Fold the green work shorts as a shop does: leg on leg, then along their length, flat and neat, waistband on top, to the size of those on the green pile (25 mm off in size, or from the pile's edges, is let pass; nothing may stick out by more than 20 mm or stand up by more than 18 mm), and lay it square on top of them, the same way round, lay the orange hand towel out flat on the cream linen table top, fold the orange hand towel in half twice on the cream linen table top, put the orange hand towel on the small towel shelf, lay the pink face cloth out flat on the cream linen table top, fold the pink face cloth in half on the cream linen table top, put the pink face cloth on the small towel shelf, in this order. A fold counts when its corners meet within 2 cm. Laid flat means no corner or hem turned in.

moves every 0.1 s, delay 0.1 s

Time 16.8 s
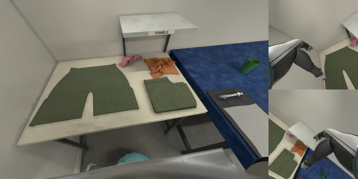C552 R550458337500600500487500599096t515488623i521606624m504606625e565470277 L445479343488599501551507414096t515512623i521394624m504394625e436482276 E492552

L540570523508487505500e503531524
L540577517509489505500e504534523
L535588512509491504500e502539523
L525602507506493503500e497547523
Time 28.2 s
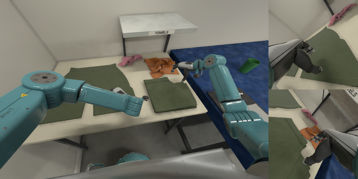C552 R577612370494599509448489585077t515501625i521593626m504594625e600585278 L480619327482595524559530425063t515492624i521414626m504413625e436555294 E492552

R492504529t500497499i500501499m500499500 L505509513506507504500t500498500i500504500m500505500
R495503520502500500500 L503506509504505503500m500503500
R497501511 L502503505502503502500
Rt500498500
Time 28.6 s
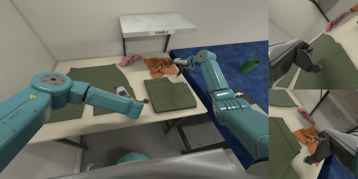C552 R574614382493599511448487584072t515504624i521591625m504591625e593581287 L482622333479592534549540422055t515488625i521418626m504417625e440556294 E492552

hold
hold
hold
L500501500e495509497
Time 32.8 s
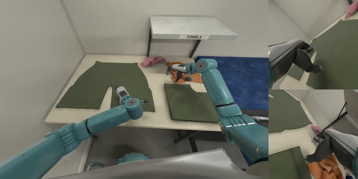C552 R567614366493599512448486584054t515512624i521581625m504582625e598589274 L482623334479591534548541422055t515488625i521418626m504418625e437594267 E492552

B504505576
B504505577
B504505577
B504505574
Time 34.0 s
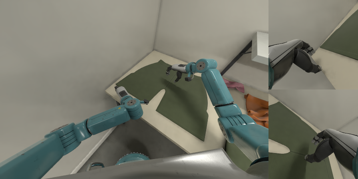C552 R567614366493599512448486584054t515512624i521581625m504582625e598589274 L482623334479591535548541422055t515488625i521418626m504418625e437594267 E492552

B502499506
B508493504
B518483508
B529474513
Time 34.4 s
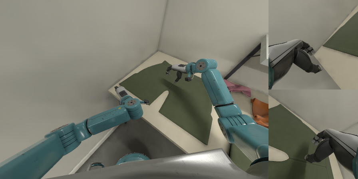C552 R567614366493599512448486584054t515512624i521581625m504582625e598590275 L482623334479591535548541422055t515488625i521418626m504418625e438594268 E492552

B537467517
B542464519
B542463520
B538466518
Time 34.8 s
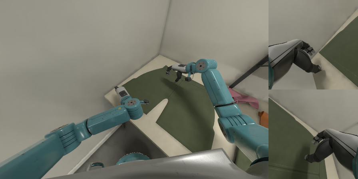C552 R567614366493599512448486584054t515512624i521581625m504582625e597589274 L482623334478591535548541422055t515488625i521418626m504418625e437594267 E492552

B531473515
B521481510
B510491505
hold
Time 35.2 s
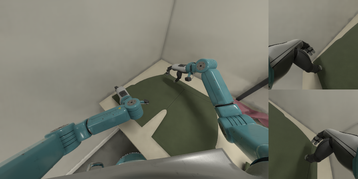C552 R567614366493599512448486584054t515512624i521581625m504582625e597589273 L482623333478591534548540422055t515488625i521418626m504418625e437594267 E492552

hold
hold
hold
hold
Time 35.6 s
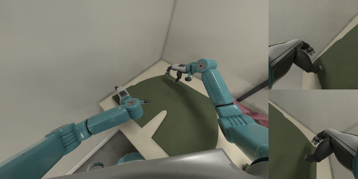C552 R567614366493599512448486584054t515512624i521581625m504582625e598589274 L482623334478591535548541422055t515488625i521418626m504418625e437594268 E492552

hold
R501500507t500501500i500499500m500499500 L498500501498499499500t500499500i500501500m500501500
R502501516499500499500t500505500i500495500m500495500 L496500503496497497500t500495500i500505500m500505500
R502503525499501498500t500501500i500499500m500498500 L494501505494495495500
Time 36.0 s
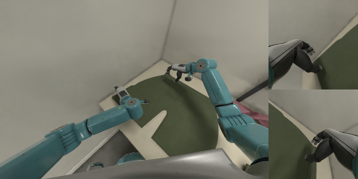C552 R567614367493599512448486584054t515512624i521581625m504582625e597589275 L482623334479592533548540422055t515488625i521418626m504418625e437594268 E492552

R502505530499501497500t500510499i500494499m500497499 L493502506493494494500i500503500m500501500
R503508533499501496500t500501500i500498500m500498500 L491503507491493493500t501486498i500509499m500505499
R503511533498502496500t500508500i500495500m500497500 L490504508490492492500t500498500i500503500m500502500
R503515530498502496500t501515497i500490499m500493499 L490506508490492492500t500502500i500499500m500501500
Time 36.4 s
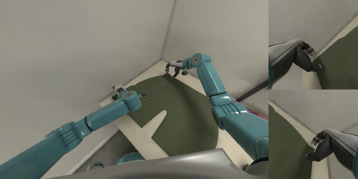C552 R568616379497599510449490585043t515519624i521576625m504578625e592584285 L479624336484596522558527423043t516481624i521424626m504422625e438593268 E492552

R503517526499501496500t500498500i500501500m500499500 L490507508490492492500
R503519521499500495500 L491509507491493492500
R502520516499499494500m500503501 L493510506493494493500
R501518511499498494500 L494510504495495495500
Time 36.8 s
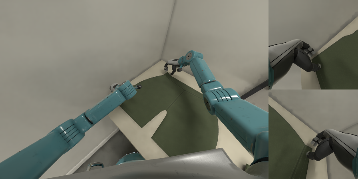C552 R570623390503600506450496586038t515521624i521574625m504575625e583576296 L475627338495600506569508428044t515483624i521423626m504423625e440592270 E492552

R501514507500498495500 L496509503497497497500
R501508503 L498506501
R500503501500500499500 L499502500500499499500
hold
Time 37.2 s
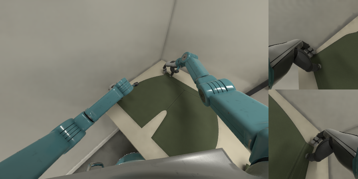C552 R571629393509599506447500585044t515517624i521577625m504577625e578570301 L473631339500600500572500431045t515483624i521423626m504423625e441592270 E492552

L500500500500500500500
hold
R500501500
R500502500 L500501500
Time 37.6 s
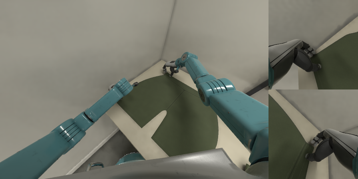C552 R571630393509599505447500585044t515517624i521577625m504577625e578570302 L473631339500600500573500431045t515483624i521423626m504423625e441592270 E492552

R500504500 L500502500
R500505500 L500504500
R500505500 L500504500
R500504500 L500503500
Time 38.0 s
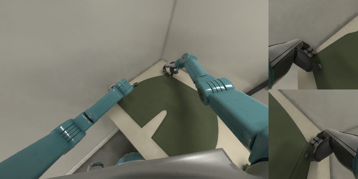C552 R571631393509599505447500585044t515517624i521577625m504577625e577570302 L473632340500600500573500431045t515483624i521423626m504423625e441592270 E492552

R500504500 L500503500
R500504500
R500504500 L500503500
hold
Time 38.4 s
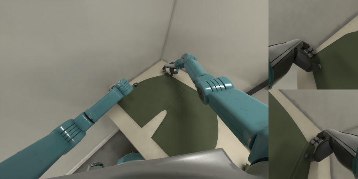C552 R571632394509599505448500585045t515516624i521577625m504577625e577569303 L473632340500600500573500431045t515483624i521423626m504423625e441592270 E492552

Rt500501501
Lt500501500
Rt500503501i500498501m500497500 Lt500498500i500503500m500503500
Rt500506500i500496501m500495500 Lt500495500i500505500m500505500
R501503500i500495500 Li500505500m500505500
Rt501510498i500495499m500497499
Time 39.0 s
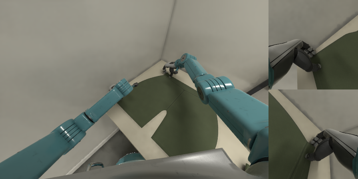C552 R571632394509599505448501585041t515517625i521574626m504573626e576569303 L474632340501600500573500431040t515482624i521427626m504427625e441592270 E492552

Rt502523495i500487497m500494498 Lt501486498i500509498m500504499
Rt502532491i499483495m500491497 Lt502473493i499516495m500508497
Rt502523494i500488497m500493498 Lt503471492i499517495m500509497
R499502500t500507499i500496500m500496500 Lt501484496i500509498m500506499
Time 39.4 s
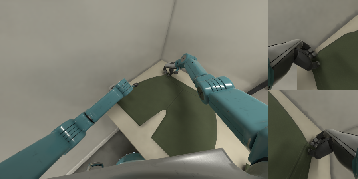C552 R571632393509599505448501585006t517540620i520559622m504565623e577569303 L474632340501600500573500431015t516466622i520439622m504433623e441593270 E492552

Rt500501500i500498500m500496500 Lt500491498i500506500m500505500
Rt500503500i500496500 L500500500t500490497i500508498m500506499
Rt500501500i500497500m500497500 Lt500492497i500507498m500506499
Rt500498502i500499501m500499501 Lt500497499i500504499m500503500
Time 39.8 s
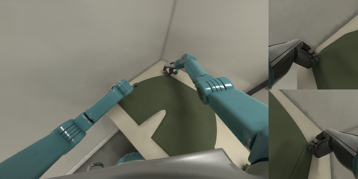C552 R571632393509599505447500585002t517543620i521558623m504561623e577569302 L473632340500600500573500431001t517458620i520444623m504440623e441593270 E492552

Rt499496502i500500501 Lt499500500i500502500m500501501
Rt499495502i500501501m500500501 Lt499503502i500501501m500499502
Rt499495502 Lt499504502i500500501
Rt499494502i500502501 Lt499505502i500498501
Li500499501
Li500498501
Lt499503501
